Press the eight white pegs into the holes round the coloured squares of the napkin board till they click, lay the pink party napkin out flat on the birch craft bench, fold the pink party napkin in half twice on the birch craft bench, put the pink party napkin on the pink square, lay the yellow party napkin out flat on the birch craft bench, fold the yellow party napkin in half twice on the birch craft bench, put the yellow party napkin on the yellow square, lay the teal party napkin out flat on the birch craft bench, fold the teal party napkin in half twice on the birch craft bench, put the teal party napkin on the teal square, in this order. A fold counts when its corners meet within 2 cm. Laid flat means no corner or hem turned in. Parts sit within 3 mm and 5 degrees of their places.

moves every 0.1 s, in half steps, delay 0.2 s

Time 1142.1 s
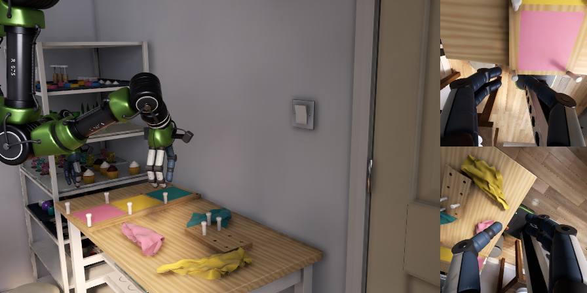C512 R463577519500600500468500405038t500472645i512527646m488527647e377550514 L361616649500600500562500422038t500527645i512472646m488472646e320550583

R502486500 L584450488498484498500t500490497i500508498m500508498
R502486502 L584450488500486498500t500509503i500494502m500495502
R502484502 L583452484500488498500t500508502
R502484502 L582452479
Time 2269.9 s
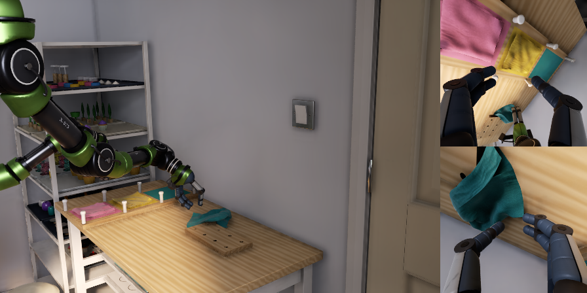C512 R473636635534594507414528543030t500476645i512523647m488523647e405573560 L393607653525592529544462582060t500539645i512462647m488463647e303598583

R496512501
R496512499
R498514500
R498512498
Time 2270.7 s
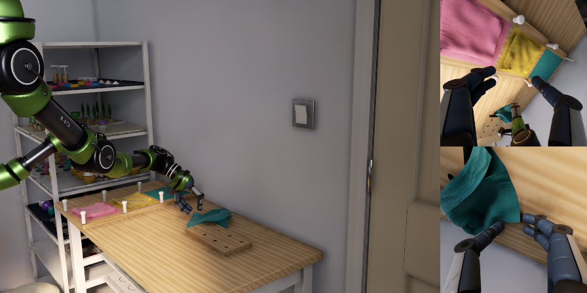C512 R472641635534594507414527543030t500476645i512523647m488523647e405571562 L393607653525592529544462582060t500539645i512462647m488463647e303598583

R499512496e503498507
R499510496e503498507
R498508498e503498507
Re503496505
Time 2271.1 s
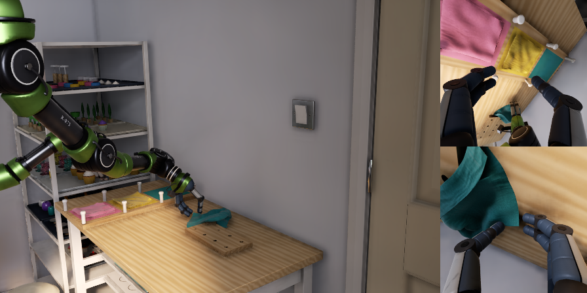C512 R472643635534594507414527543030t500476645i512523647m488523647e406570563 L393607653525592529544462582060t500539645i512462647m488463647e303598583

hold
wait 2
R501498496
R503498495
R505498495500502500500
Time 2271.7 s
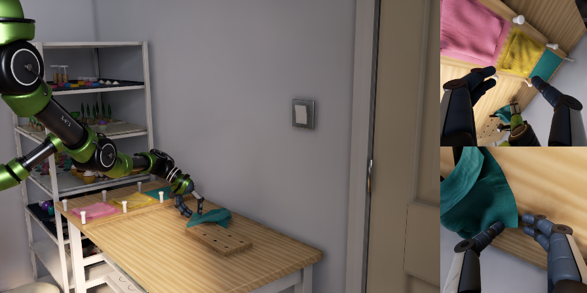C512 R472644635534594507414527543030t500476645i512522646m488523647e406570563 L393607653525592529544462582060t500539645i512462647m488463647e303598583

R505498495
R507498495i500501500
R507498493
R507498493
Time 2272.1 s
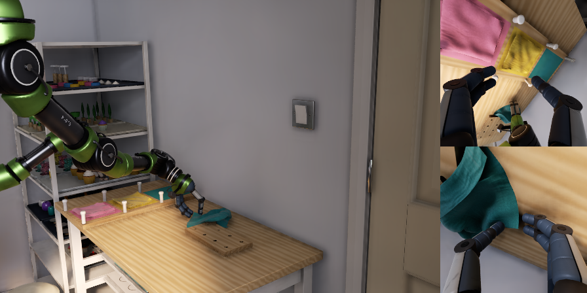C512 R473644635533594507414527544030t500476645i512523646m488523647e406570563 L393607653525592529544462582060t500539645i512462647m488463647e303598583

R507498493
R505498493
hold
R501500496
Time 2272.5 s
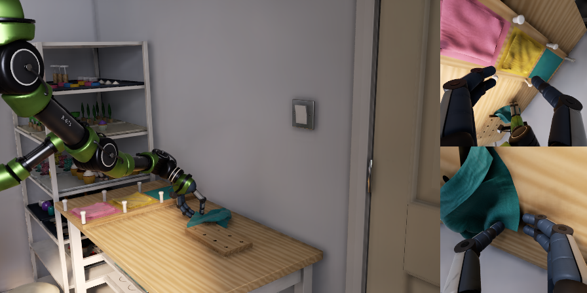C512 R474644634533594507414527544030t500476645i512523646m488523647e407570563 L393607653525592529544462582060t500539645i512462647m488463647e303598583

hold
Ri500501501
hold
Ri500501501
hold
Rt500504500i500495500m500494499
R500498498
Ri500495500m500494500
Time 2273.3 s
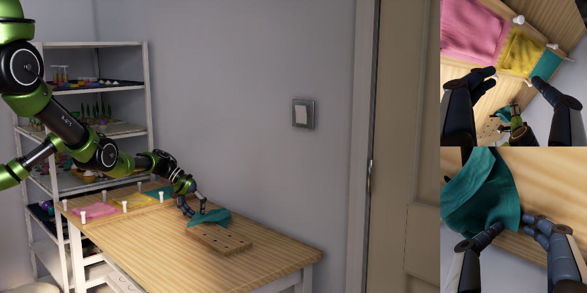C512 R474644634533594507414527544030t500476645i512523647m488523647e407570563 L393607653525592529544462582060t500539645i512462647m488463647e303598583

Rt500504500i500495500m500495500
Rt500504500i500495500m500496500
Rt500504500
Rt500501500i500498500
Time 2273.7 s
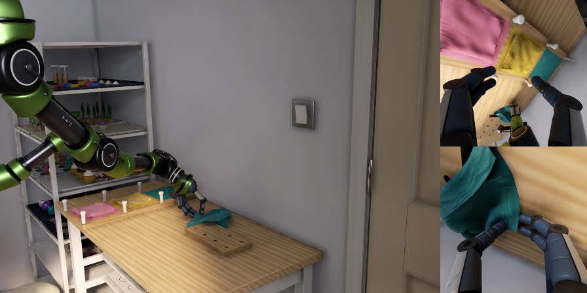C512 R475644634533594507414527544019t500481645i512517647m488517647e407570563 L393607653525592529544462582060t500539645i512462647m488463647e303598583

Rt500504499i500496499m500496499
Rt500501500i500498500m500499500
Rt500504499i500496499m500497499
Rt500500501i500502500m500501501
Ri500502500
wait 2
Rt500505500i500496500m500495500
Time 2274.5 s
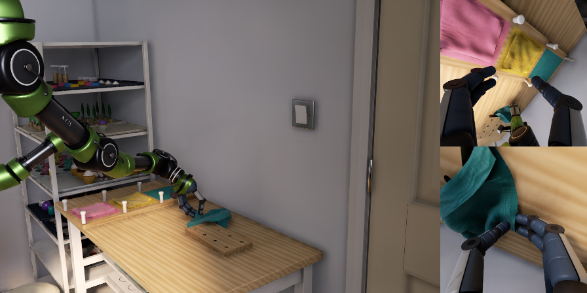C512 R475644634534594507414527544010t500486645i512513646m488513646e407570563 L393607653525592529544462582060t500539645i512462647m488463647e303598583

hold
Rt500505500i500496500m500494500
Rt500505500i500495500m500494500
Rt500505500m500494500
Rt500505500i500495500m500494500
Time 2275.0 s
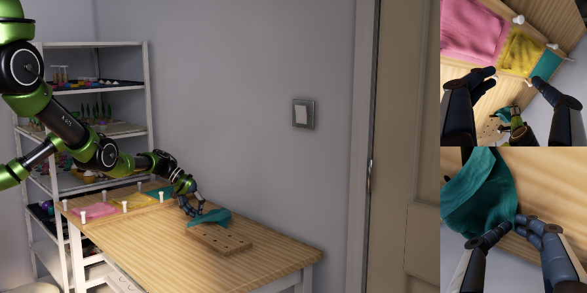C512 R475644634534594507414527544003t500490646i512510646m488510647e407570563 L393607653525592529544462582060t500539645i512462647m488463647e303598583

Rt500506500i500495500m500493499
Rt500507499i500495500
Rt500503499i500494500
Rt500506497i500496498
Rt500510495i500494497m500491496
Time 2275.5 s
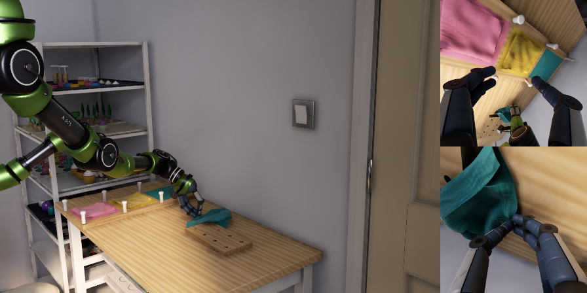C512 R475644634534594507414527544000t500493647i512506648m488506649e407570563 L393607653525592529544462582060t500539645i512462647m488463647e303598583

Rt500514494i500492496m500489495
Rt500514494i500491496m500488495
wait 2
R499494496t500516492i500489495m500486494
R499490496t500517491i500488494m500485493
R499488494
R499486494
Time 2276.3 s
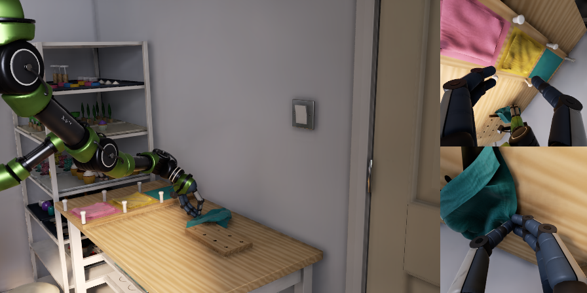C512 R475644634534594507414527544000t500494647i512505647m488505648e407570563 L393607653525592529544462582060t500539645i512462647m488463647e303598583

R497484493
R497484493
R497484493
R497484493
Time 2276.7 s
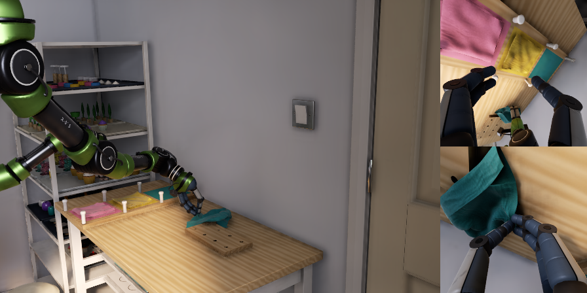C512 R475641634534594507414527544000t500494647i512505647m488505648e406572561 L393607653525592529544462582060t500539645i512462647m488463647e303598583

R497484493
R497484493
R497484493
R499484496
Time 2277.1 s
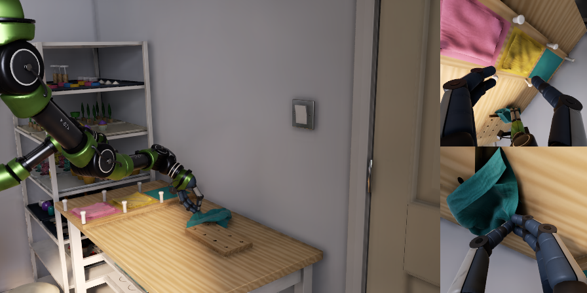C512 R474639633534594507414527544000t500494647i512505647m488505648e406574559 L393607653525592529544462582060t500539645i512462647m488463647e303598583

R499484496
R499484496
R499484494
R499484494
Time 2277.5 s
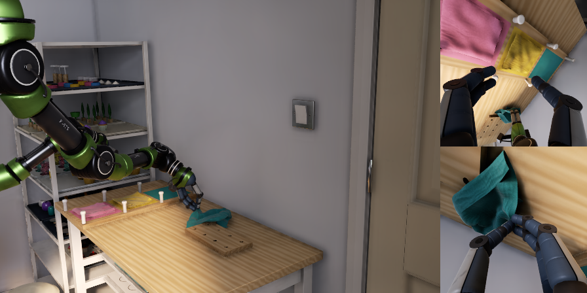C512 R474637632534594507414527544000t500494647i512505647m488505648e405575558 L393607653525592529544462582060t500539645i512462647m488463647e303598583

R497484493
R497484495
R499484496
R499484496
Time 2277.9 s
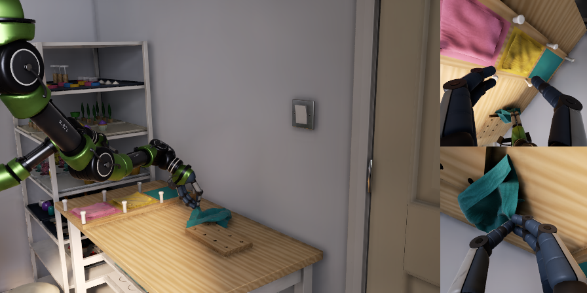C512 R474634632534594507414527544000t500494647i512505647m488505648e405576557 L393607653525592529544462582060t500539645i512462647m488463647e303598583

R499484496
R497484495
R497482495
R495484493
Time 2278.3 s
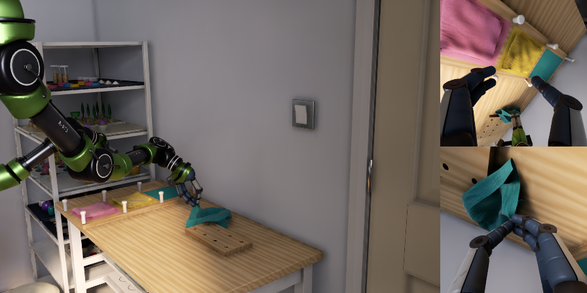C512 R474632631534594507414527544000t500494647i512505647m488505648e405576557 L393607653525592529544462582060t500539645i512462647m488463647e303598583

R495484493
R497484493
R497484495
R499484496
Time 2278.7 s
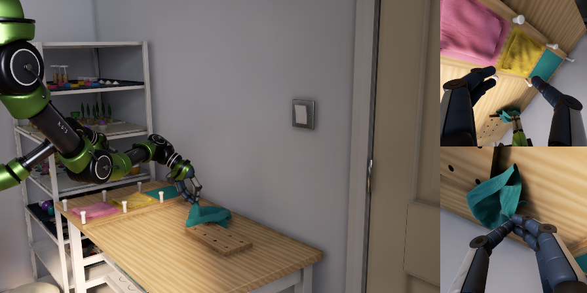C512 R473629631534594507414527544000t500494647i512505647m488505648e404577556 L393607653525592529544462582060t500539645i512462647m488463647e303598583

R497484495
R497484495
R497484495
R497484495
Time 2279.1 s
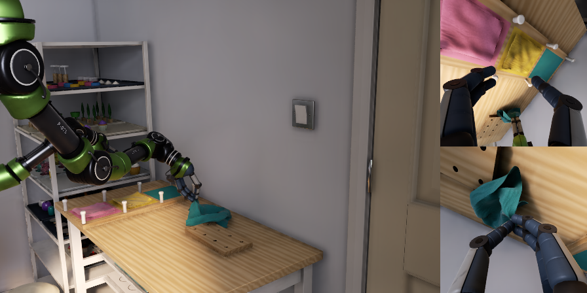C512 R473627630534594507414527544000t500494647i512505647m488505648e404578555 L393607653525592529544462582060t500539645i512462647m488463647e303598583

R499484496
R499484494
R497486493
R497484493
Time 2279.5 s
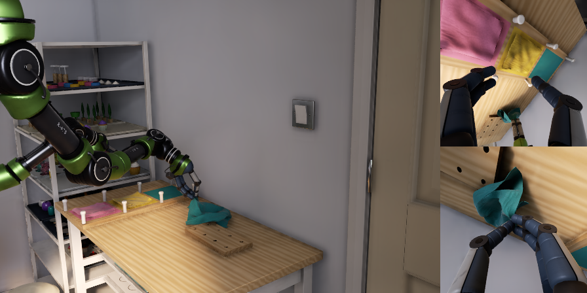C512 R473624630534594507414527544000t500494647i512505647m488505648e403578555 L393607653525592529544462582060t500539645i512462647m488463647e303598583

R497484495
R497484495
hold
hold
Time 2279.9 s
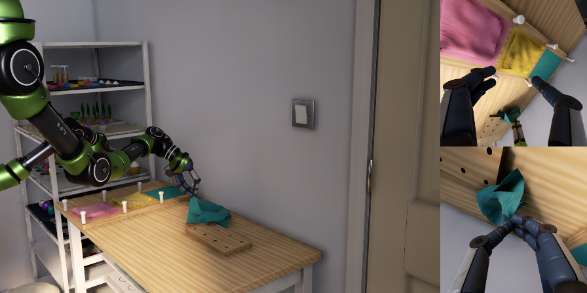C512 R472622629534594507415527544000t500494647i512505647m488505648e403579554 L393607653525592529544462582060t500539645i512462647m488463647e303598583

hold
hold
hold
hold
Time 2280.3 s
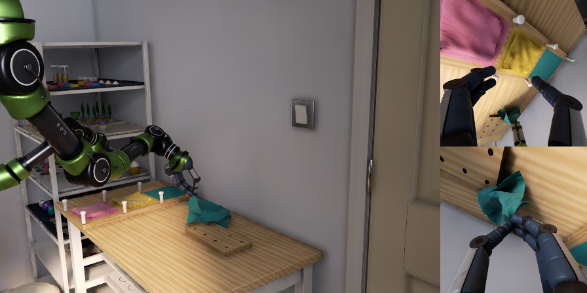C512 R472621629534594507414527544000t500494647i512505647m488505648e403579554 L393607653525592529544462582060t500539645i512462647m488463647e303598583

R498496498
R497492495500498500500
R495488495
R495486495
R495484495500498500500
R493484495
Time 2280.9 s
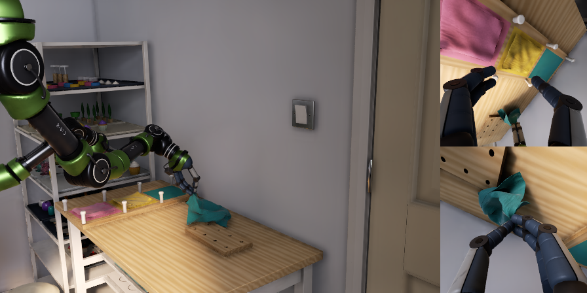C512 R472620629533594507414527543000t500494647i512505647m488505648e403579554 L393607653525592529544462582060t500539645i512462647m488463647e303598583

R493486495
R493484496500498500500
R495484497
R495484497
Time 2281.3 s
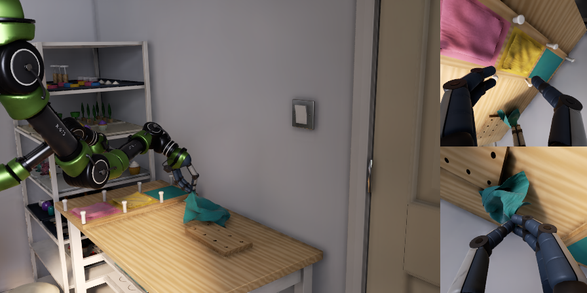C512 R471618628533594507414527543000t500494647i512505647m488505648e402580553 L393607653525592529544462582060t500539645i512462647m488463647e303598583

R495484497498498500500
R495486497
R495486497
R495486497500498500500
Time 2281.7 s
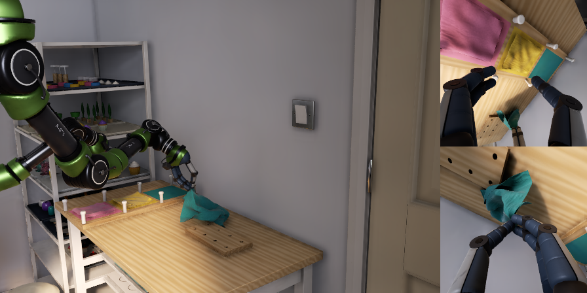C512 R470615628533594507413528541000t500494646i512505647m488505648e402580553 L393607653525592529544462582060t500539645i512462647m488463647e303598583

R495484497
R495484497500498500500
R495484497
R493484496500498500500
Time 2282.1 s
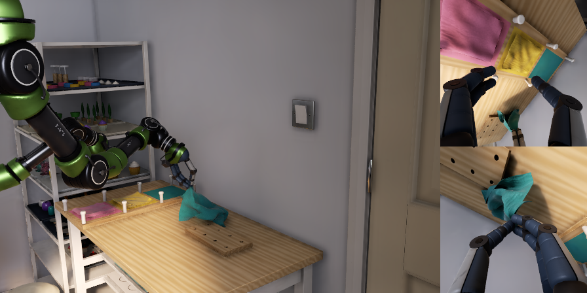C512 R469613628533594507413528541000t500494646i512505647m488505648e402580553 L393607653525592529544462582060t500539645i512462647m488463647e303598583

R493484495500498500500
R493484495
R493486495500498500500
R495484495
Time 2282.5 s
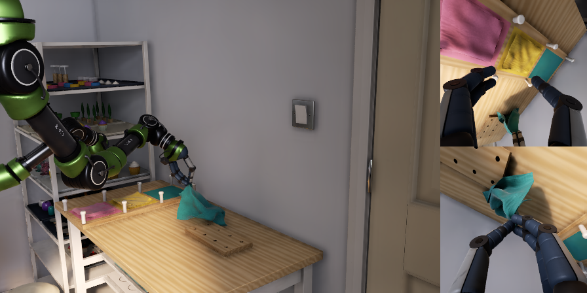C512 R468611628533594507413528540000t500494646i512505647m488505648e401580552 L393607653525592529544462582060t500539645i512462647m488463647e303598583

R493486495498498500500
R493486495
R491486496
R491486496500498500500
